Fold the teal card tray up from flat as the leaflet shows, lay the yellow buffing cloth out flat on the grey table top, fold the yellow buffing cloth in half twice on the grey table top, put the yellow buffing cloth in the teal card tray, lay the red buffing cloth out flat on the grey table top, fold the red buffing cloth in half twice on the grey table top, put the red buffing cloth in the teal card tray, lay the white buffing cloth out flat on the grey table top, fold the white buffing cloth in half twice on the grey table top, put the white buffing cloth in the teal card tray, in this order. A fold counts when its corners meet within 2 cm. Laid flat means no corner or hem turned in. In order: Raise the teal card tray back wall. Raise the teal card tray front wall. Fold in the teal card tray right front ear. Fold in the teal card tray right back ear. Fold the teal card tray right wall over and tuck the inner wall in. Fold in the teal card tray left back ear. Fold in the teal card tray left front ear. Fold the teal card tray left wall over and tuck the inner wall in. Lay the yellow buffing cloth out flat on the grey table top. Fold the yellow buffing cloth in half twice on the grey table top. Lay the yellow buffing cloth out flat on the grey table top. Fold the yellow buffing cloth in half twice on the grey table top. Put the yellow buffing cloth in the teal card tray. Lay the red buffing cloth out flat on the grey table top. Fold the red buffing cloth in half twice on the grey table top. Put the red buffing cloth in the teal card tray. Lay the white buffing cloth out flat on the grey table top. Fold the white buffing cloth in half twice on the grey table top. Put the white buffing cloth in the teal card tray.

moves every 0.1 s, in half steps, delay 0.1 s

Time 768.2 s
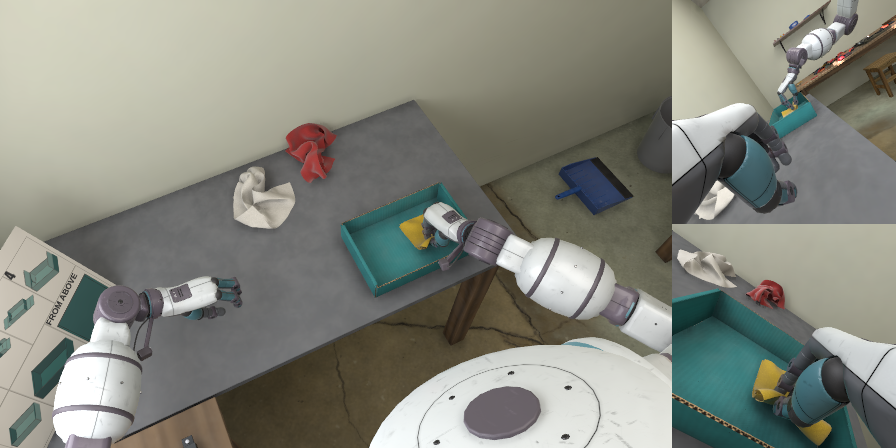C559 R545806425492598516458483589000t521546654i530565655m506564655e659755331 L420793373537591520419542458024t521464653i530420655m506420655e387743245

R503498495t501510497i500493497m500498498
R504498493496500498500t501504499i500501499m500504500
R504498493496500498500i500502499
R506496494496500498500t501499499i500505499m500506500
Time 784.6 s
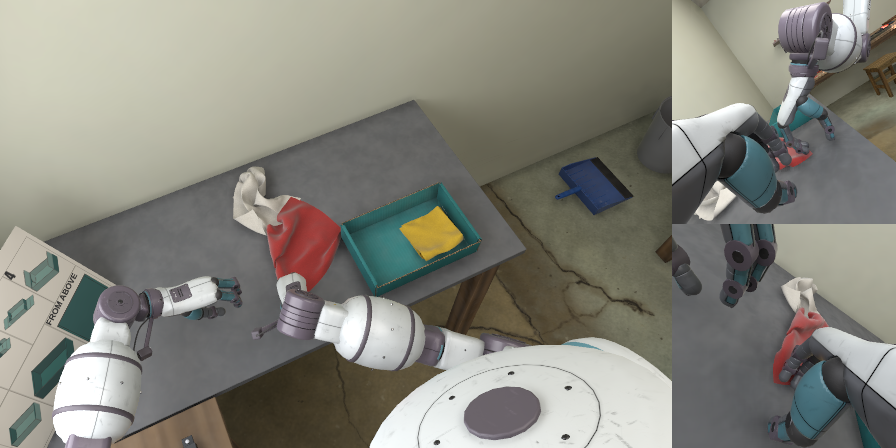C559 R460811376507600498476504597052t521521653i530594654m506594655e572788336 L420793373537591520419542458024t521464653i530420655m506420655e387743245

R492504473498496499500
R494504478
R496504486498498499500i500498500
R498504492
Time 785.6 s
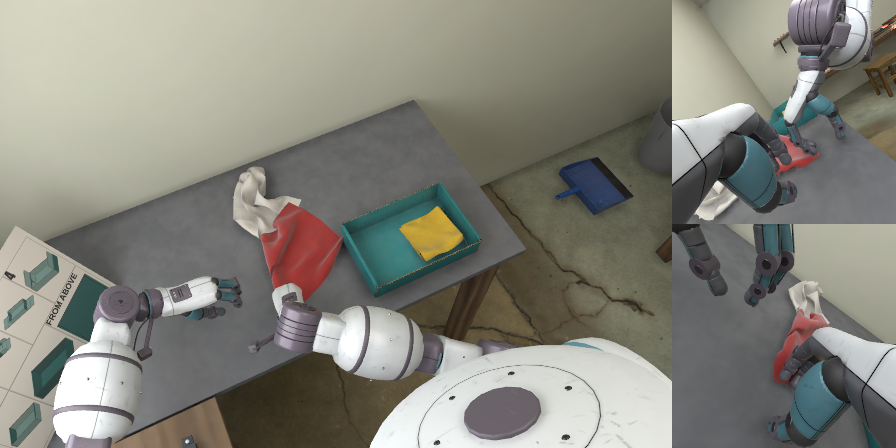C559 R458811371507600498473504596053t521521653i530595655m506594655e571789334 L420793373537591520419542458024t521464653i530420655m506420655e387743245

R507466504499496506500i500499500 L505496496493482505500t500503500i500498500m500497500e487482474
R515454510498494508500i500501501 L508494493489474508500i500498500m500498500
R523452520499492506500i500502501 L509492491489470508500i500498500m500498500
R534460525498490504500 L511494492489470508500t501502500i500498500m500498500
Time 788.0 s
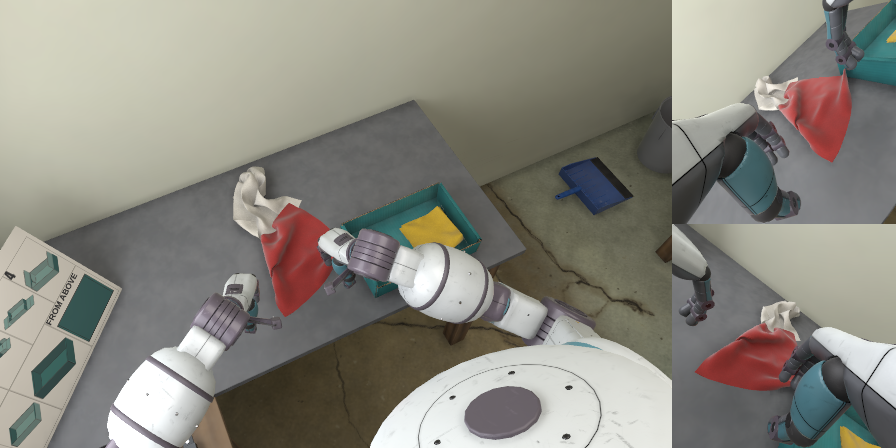C559 R486783391502600497449504586052t521521653i530594655m506594655e601777350 L436791368500600496511496401052t521478653i530406655m506406655e383738242

hold
R503498504500498500500 L505502503500498500500
R506496506 L512508507500496500500
R511494508500498500500 L520514513500494500500
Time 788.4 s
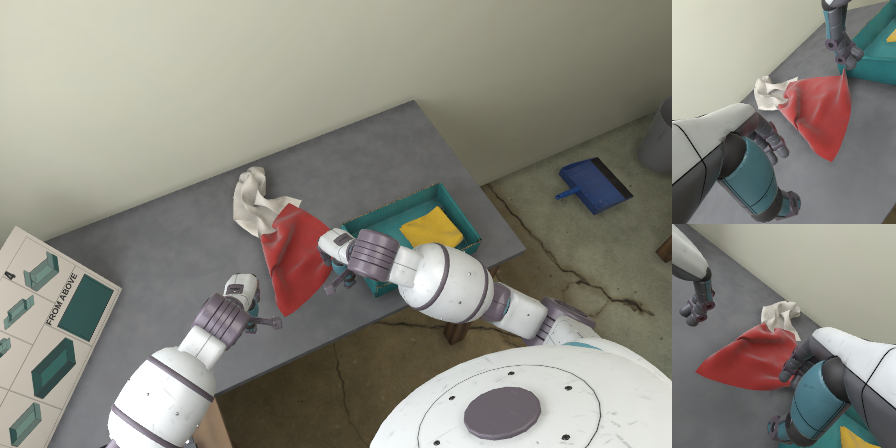C559 R486783391503600497449504586052t521521653i530594655m506594655e601777351 L436792368500600496511496401052t521478653i530406655m506406655e384738242

R515494510500496500500 L527518517500492500500
R516492513 L530520516500490500500
R516492513499496502500 L532520517502490501500
R516492513 L527520517502490501500
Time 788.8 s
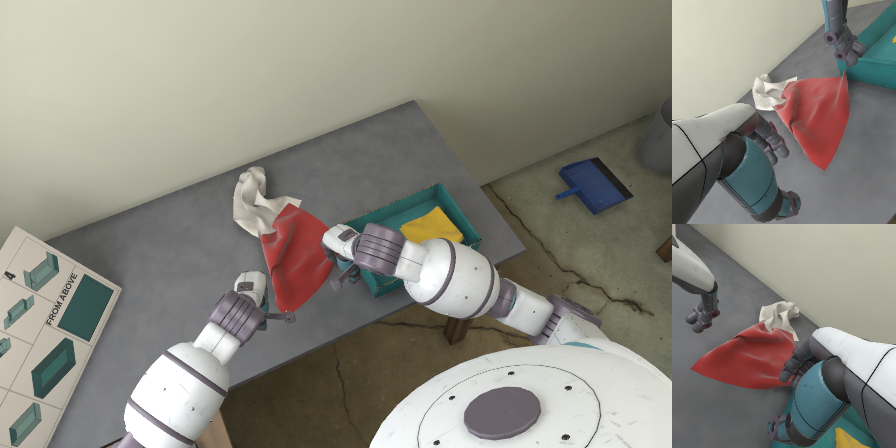C559 R489782393503600497447504585052t521521653i530594655m506594655e604775352 L441795371501600496517496401052t521478653i530406655m506406655e387743247

R517494511500496500500 L530520516500490500500
R513492509 L530520516500490500500e520520527
R508494507500498500500 L530520516500490500500
R503498504 L527518517502490501500
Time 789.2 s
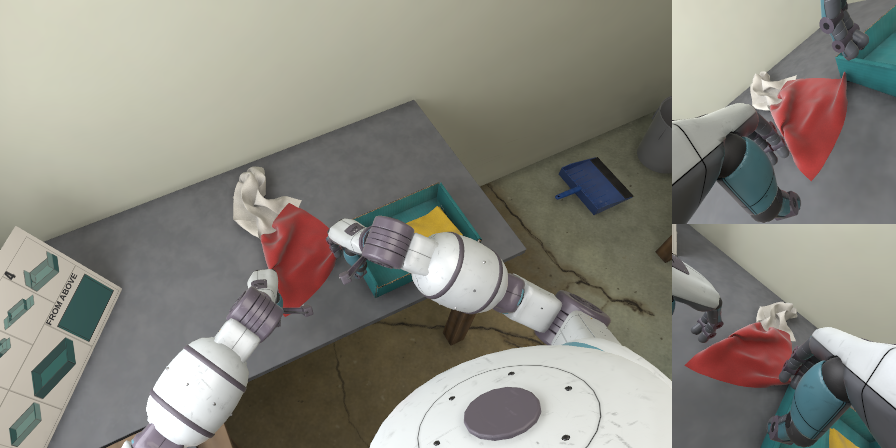C559 R492780395502600497445504583052t521521653i530594655m506594655e607774352 L448799375501600497524496403052t521478653i530406655m506406655e392748252

R502500501 L529522514500490500500
L526524512500492500500
L519528511499492502500
L518530510502492501500
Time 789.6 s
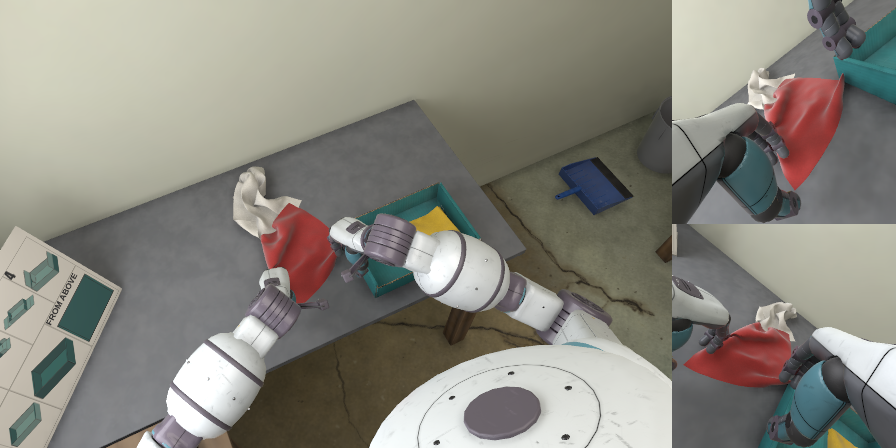C559 R493780395502600497444504583052t521521653i530594655m506594655e608773353 L453804378502600497531496405052t521478653i530406655m506406655e397754257

L515532506502494501500
L510528503500496500500
L504520502
L502510501
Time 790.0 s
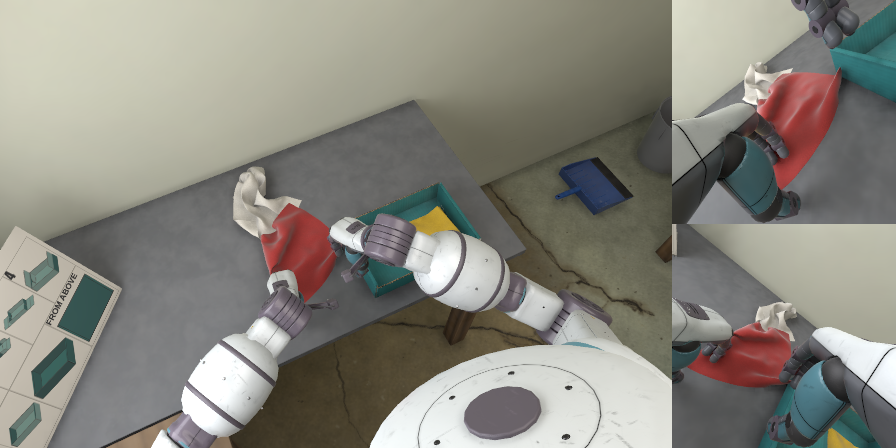C559 R493780395502600497444504583052t521521653i530594655m506594655e608773353 L456810379502600497535496406052t521478653i530406655m506406655e401758259

hold
hold
hold
hold
Lm500499500
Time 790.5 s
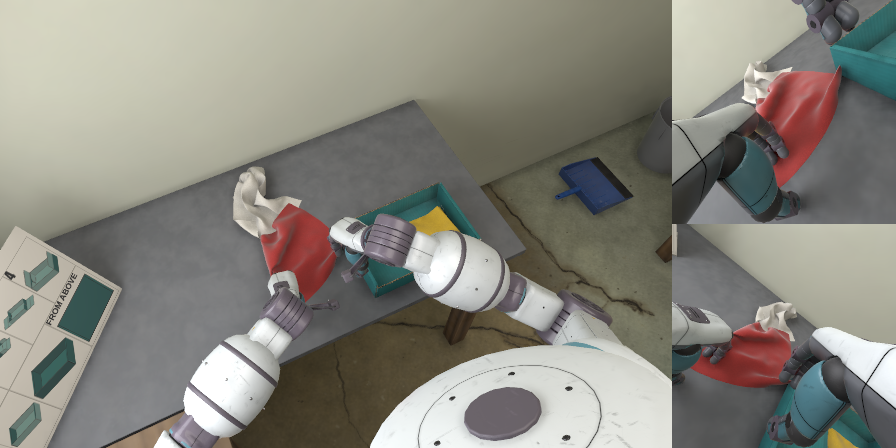C559 R493780395502600497444504583052t521521653i530594655m506594655e608773353 L456811380501600497535497407052t521478653i530406655m506406655e402758259

hold
L497504496
L495504493
L492504486
L485502481
L481504476
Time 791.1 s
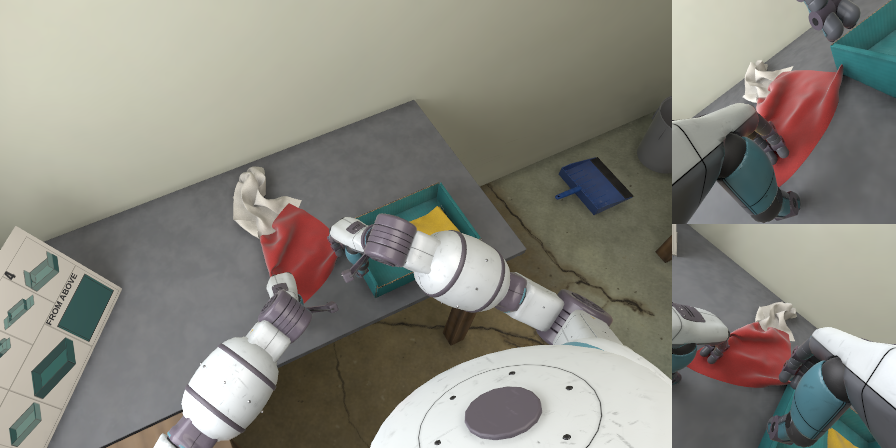C559 R493780395502600497444504583052t521521653i530594655m506594655e608773353 L455811378501600498535497406052t521478653i530406655m506405654e401758257

L482504474499500502500
L484504475i500500499
L484504475
L483502477
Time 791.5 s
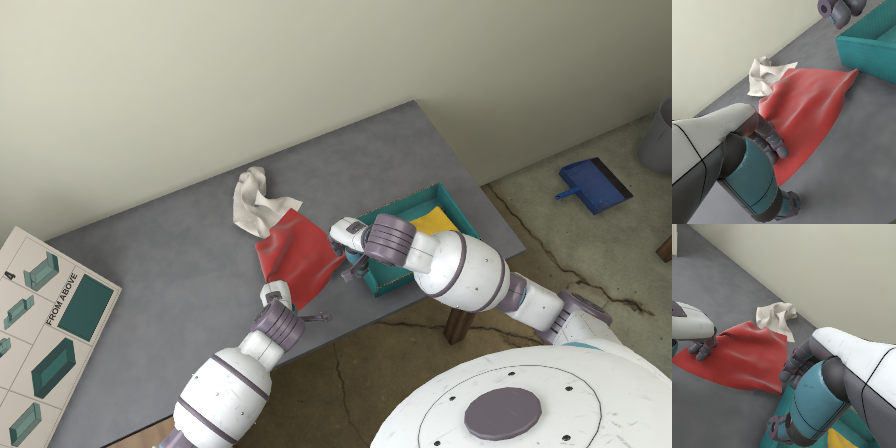C559 R493780395502600497444504583052t521521653i530594655m506594655e608773353 L452811373500600498535498406052t521478653i530406654m506405654e399757252

L484502475498502499500
L484504475i500500501
L484504475
L484504475
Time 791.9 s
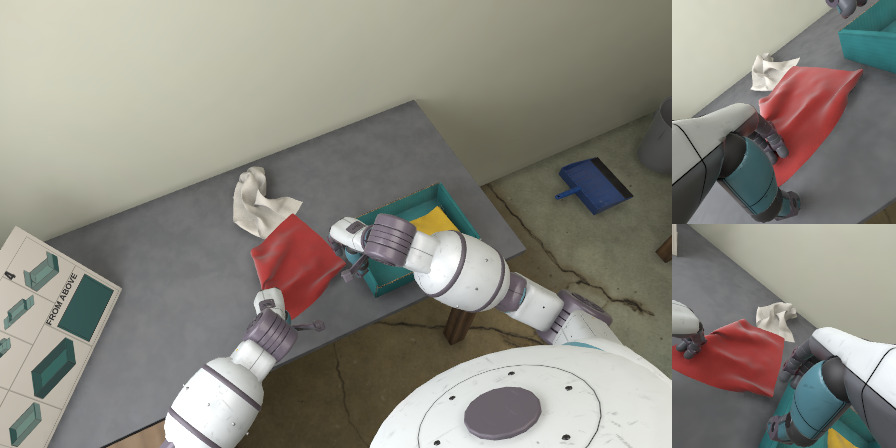C559 R493780395502600497444504583052t521521653i530594655m506594655e608773353 L448811368501600498534498406053t521478653i530405655m506405654e396755245

L484504475m500501500
L484504475497500501500
L484504475i499501500
L485504474497502501500
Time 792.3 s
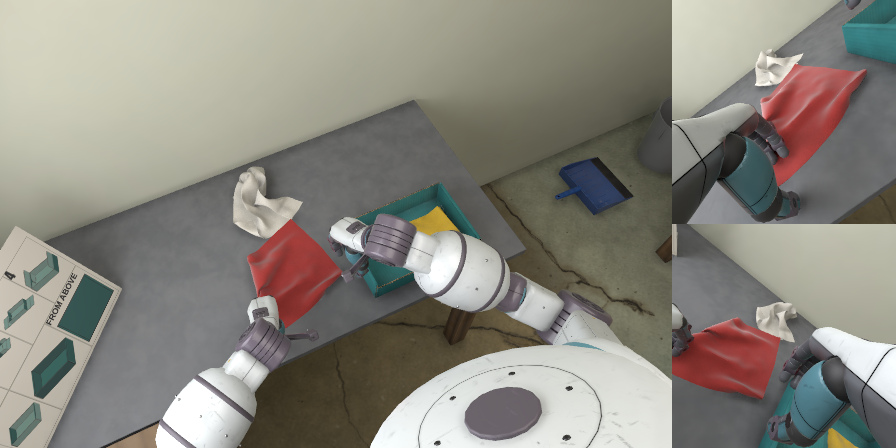C559 R493780395502600497444504583052t521521653i530594655m506594655e608773353 L445811363500600498534498406052t521478653i530405655m506406654e394754241

L485504474
L487502474498502499500i500502500
L487504474
L487504474
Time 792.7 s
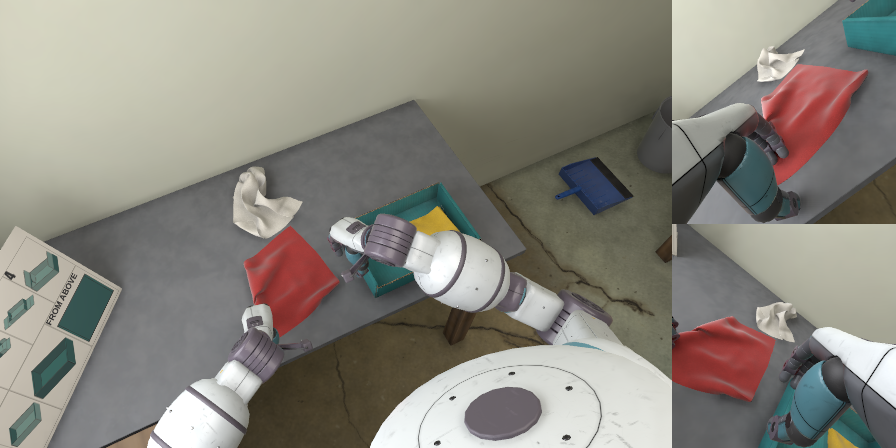C559 R493780395502600497444504583052t521521653i530594655m506594655e608773353 L442811358500600497533497406052t521478653i530406655m506406654e392752235

L488502473498502499500
L487502473
L487504473499502502500
L488504475499502502500
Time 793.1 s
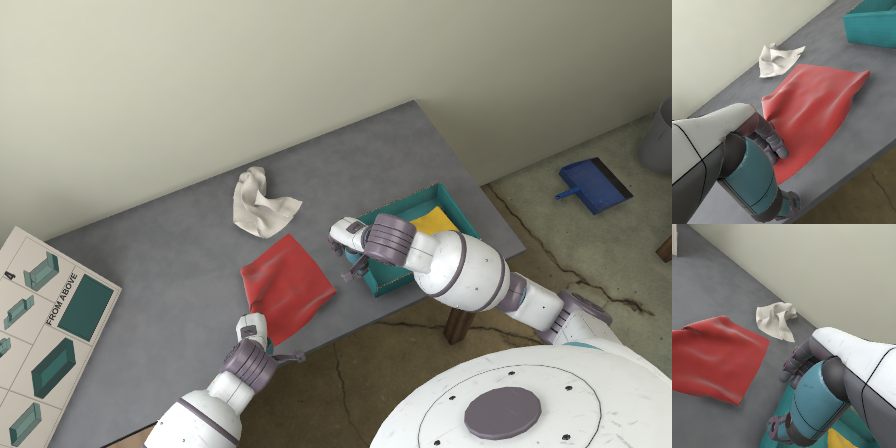C559 R493780395502600497444504583052t521521653i530594655m506594655e608773353 L440811353501600497532497405052t521478653i530407655m506406654e390749229

L492502482
L494502490i500500499
L496502495498500499500
Li500499500
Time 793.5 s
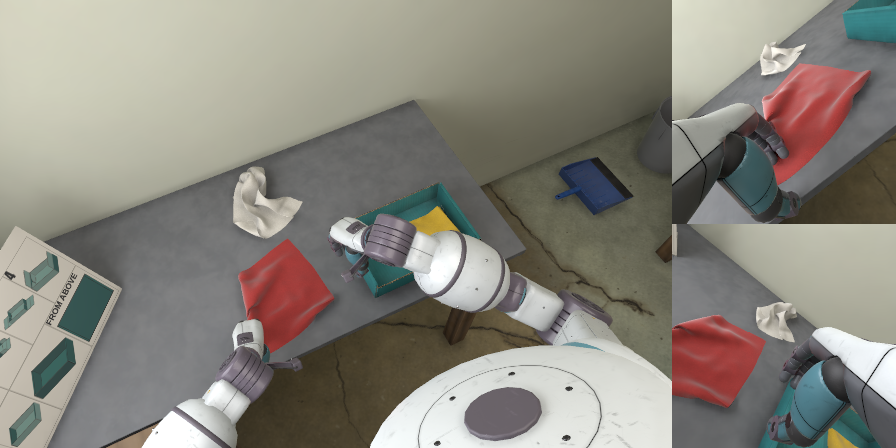C559 R493780395502600497444504583052t521521653i530594655m506594655e608773353 L438811350500600497531498405052t521478653i530407654m506406654e389748225

L500502500
Lm500499500
hold
R496504500
R490510497
R484518491
